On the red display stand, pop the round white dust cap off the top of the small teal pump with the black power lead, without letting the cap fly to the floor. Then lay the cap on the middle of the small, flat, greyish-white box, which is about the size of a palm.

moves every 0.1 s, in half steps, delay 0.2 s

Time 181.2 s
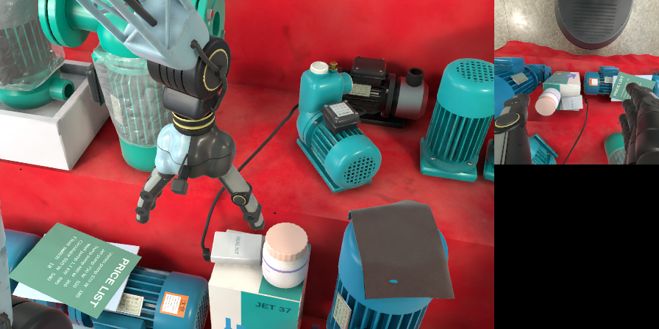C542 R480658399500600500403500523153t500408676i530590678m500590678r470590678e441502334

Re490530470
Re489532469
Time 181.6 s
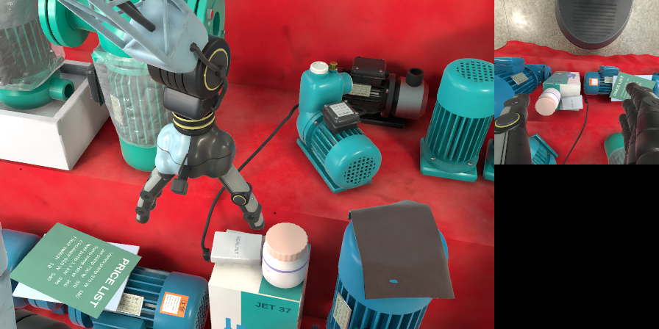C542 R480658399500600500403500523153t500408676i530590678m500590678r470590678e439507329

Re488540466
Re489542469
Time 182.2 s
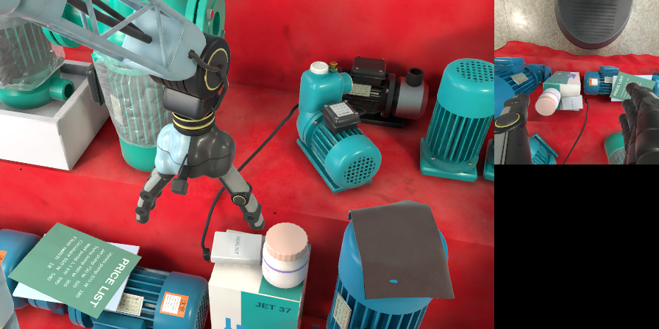C542 R480658399500600500403500523153t500408676i530590678m500590678r470590678e435519319

Re492544474
Re491544476
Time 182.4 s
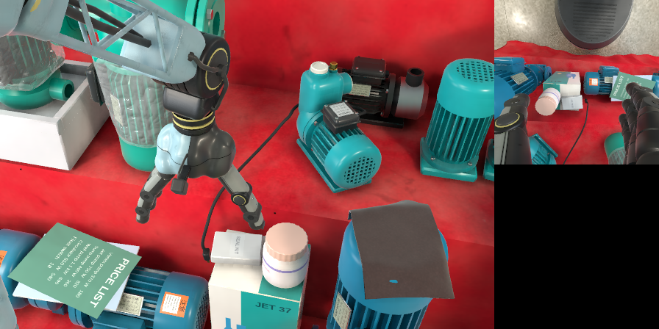C542 R480658399500600500403500523153t500408676i530590678m500590678r470590678e434523315

Re493544477
Re493544480
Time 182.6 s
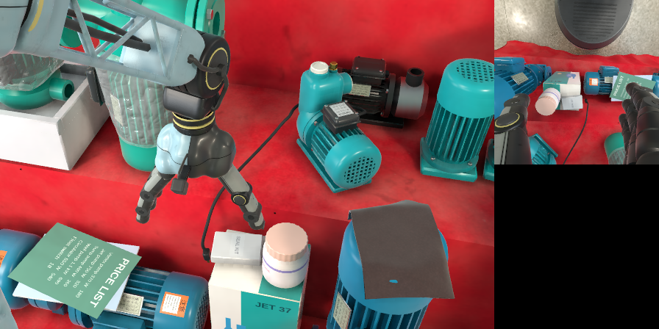C542 R480658399500600500403500523153t500408676i530590678m500590678r470590678e433528312

Re493544480
Re495544481
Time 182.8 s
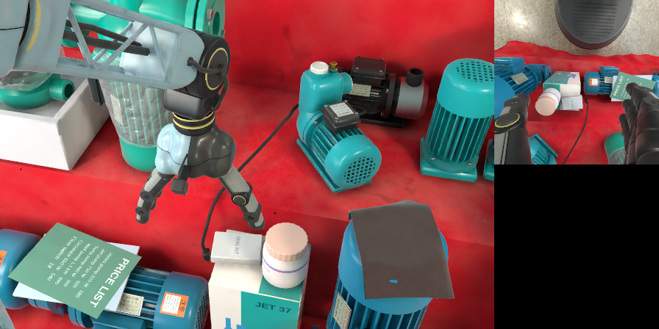C542 R480658399500600500403500523153t500408676i530590678m500590678r470590678e432533310

Re493544482
Re494542485
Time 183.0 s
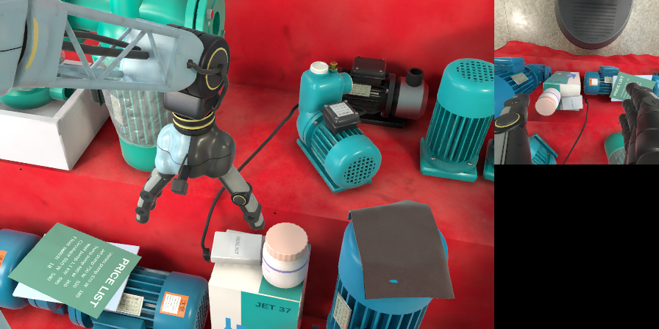C542 R480658399500600500403500523153t500408676i530590678m500590678r470590678e432537308

Re496534489
R500502500e499526492
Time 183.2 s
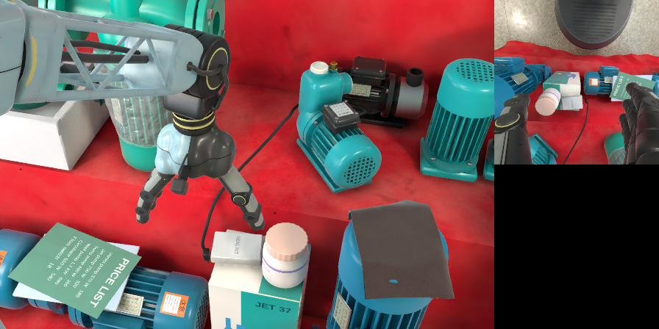C542 R480658399500600500403500523153t500408676i530590678m500590678r470590678e431542306

Re499520494
hold
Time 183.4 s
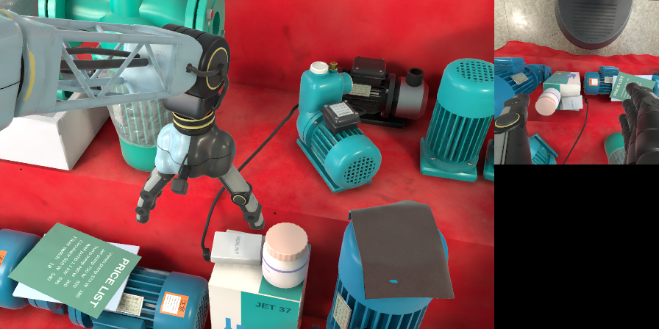C542 R480658399500600500403500523153t500408676i530590678m500590678r470590678e430546304

Re498510499
R500502500
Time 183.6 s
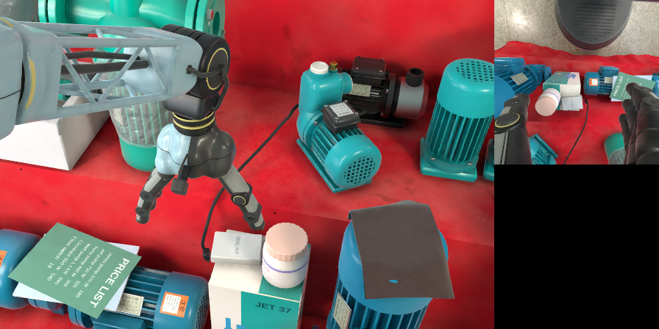C542 R480658399500600500403500523153t500408676i530590678m500590678r470590678e430548303

hold
hold
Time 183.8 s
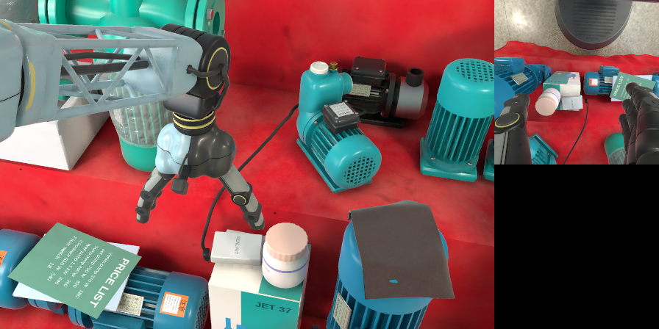C542 R480658399500600500403500523153t500408676i530590678m500590678r470590678e430548303

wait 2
Ri500506497r500506497
Ri500517492r500517492
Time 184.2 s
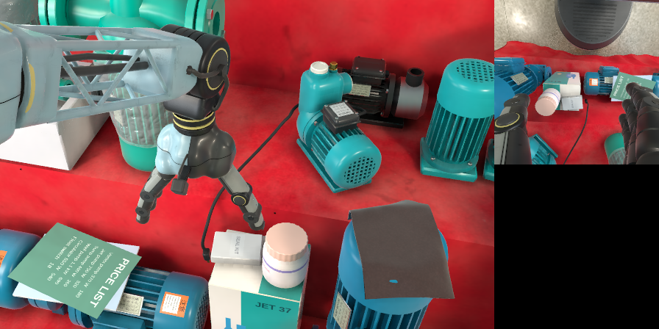C542 R480658399500600500403500523153t500408676i530590678m500590678r470590678e430549303

Ri500522488r500522488
Ri500523487r500523487
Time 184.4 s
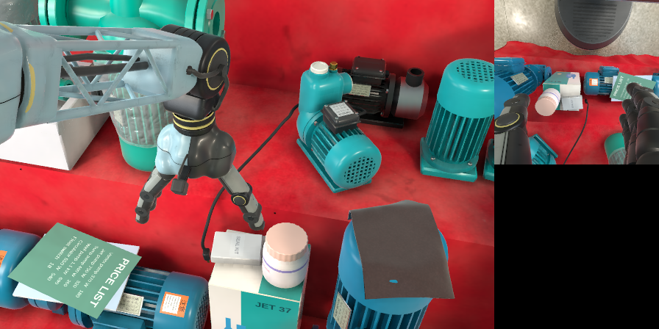C542 R480658399500600500403500523153t500408676i530593677m500590678r470593677e430549303

Ri500518488r500518488
Ri500514489r500514489
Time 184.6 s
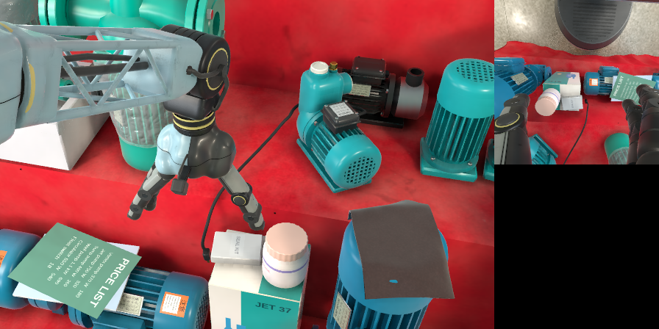C542 R480659399500600500403500523153t500408676i530607670m500590678r470607670e430549303

hold
hold
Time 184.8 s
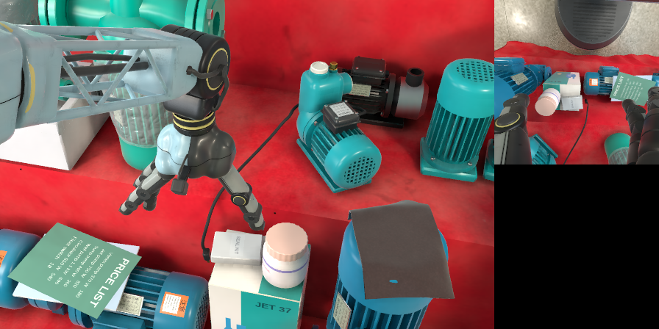C542 R480659399500600500403500523153t500407676i530619662m500590678r470619662e430549303

R504500508t500502500m500499500
R511500518500502500500t500505500m500495500
R521500536503506500500t500508500m500492500
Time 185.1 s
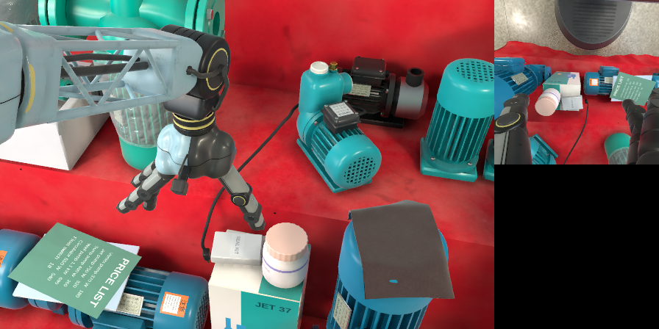C542 R480659399500600500403500523153t500407676i530621660m500590678r470621660e430549303

R530500550503510500500t500510500m500490500
R540500573506516499500t500511500m500490500
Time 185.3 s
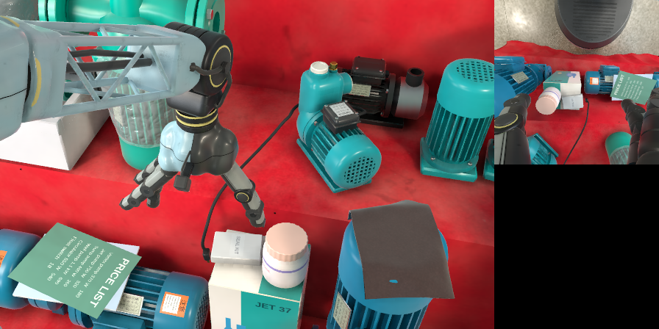C542 R481658402500600500403500524153t500411676i530621661m500587679r470621661e431549305

R547500591507520498500t500509500m500489500
R552498600508524496500t500507499m500489499
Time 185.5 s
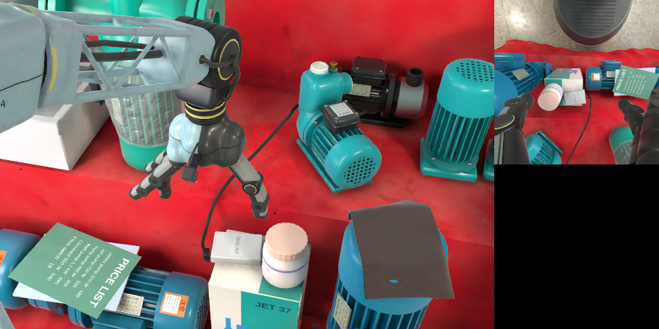C542 R484658408500600501404500528141t500417676i530621661m500580679r470621661e432548310

R555498602508526496500t500506499m500490499
R557498604511528496500t500506499m500490499
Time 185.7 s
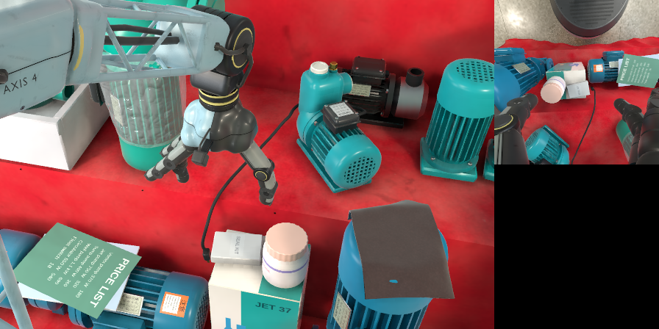C542 R489658418501600503406500535128t500422677i530621661m500574679r470621661e435548318

R555498602511530496500t500507500m500490500
R554494601512532494500t500508500m500489500
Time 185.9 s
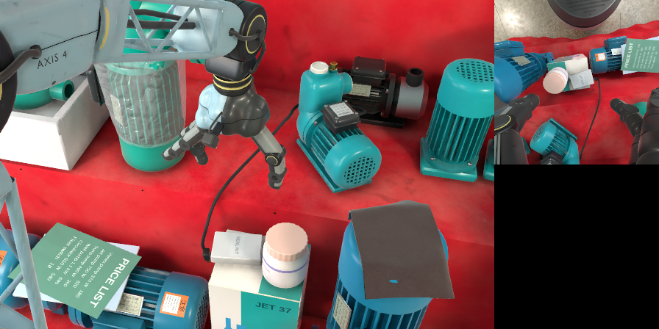C542 R495658428502600505410500544118t500426676i530621661m500567678r470621661e438549328

R555492602510532493500t500509500m500488500
R555490602512534491500t500509500m500488500
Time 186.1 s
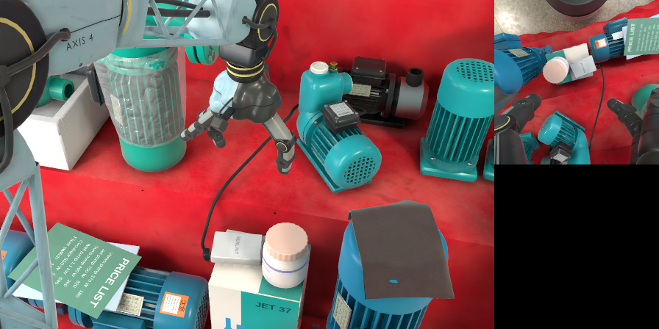C542 R501658439504600508416499554109t500429676i530621661m500561678r470621661e441550337

R557488601512534491500t500509500m500488500
R555486600512534491500t500509500m500488500
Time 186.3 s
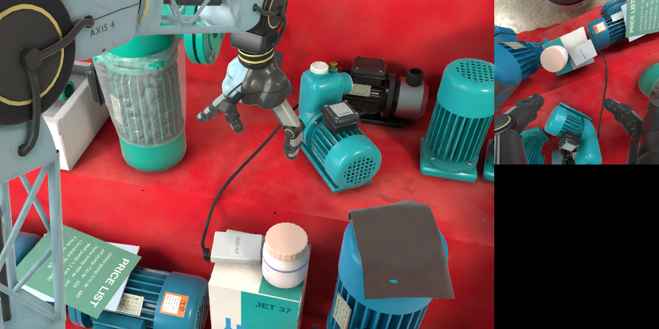C542 R507657449508599511422499563097t500434676i530621661m500554678r470621661e444552345

R555486600509532492500t500509500m500495500
R556488598509530492500t500509500m500495500
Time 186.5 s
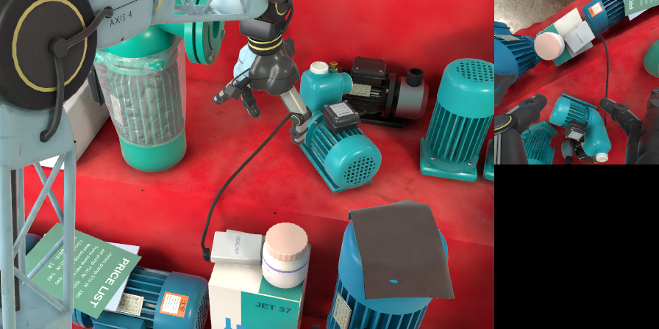C542 R512656459512598513431499572086t500438676i530621661m500547678r470621661e447555353

R556488598507530490500t500509500m500496500
R556486598507528490500t500510500
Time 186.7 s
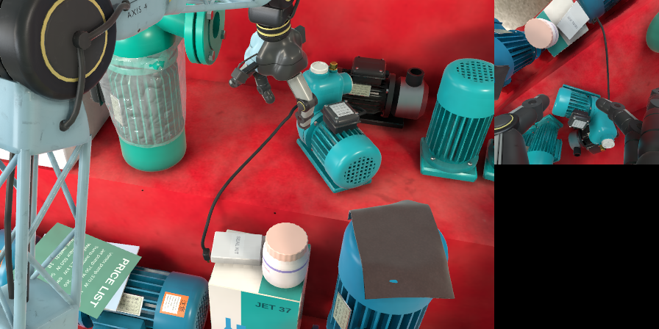C542 R518654470516598513440499580077t500443676i530621661m500543678r470621661e449558362

R554488601507526490500t500511500
R555488600507524490500t500502500m500495500
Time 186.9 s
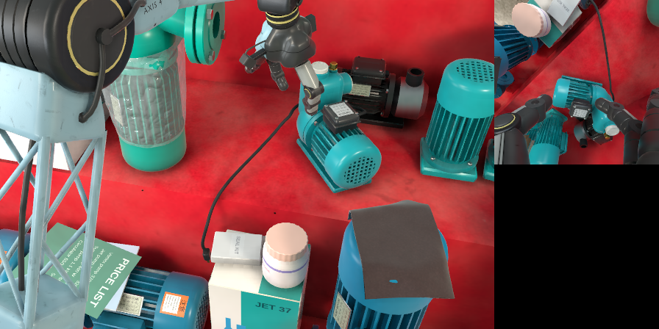C542 R524653480520597514448499586070t500448676i530621661m500541678r470621661e451562371

R549490600506520492500t500509499i500501499m500484497r500501499
R539494605503514492500t500502500i500504496m500501500r500504496
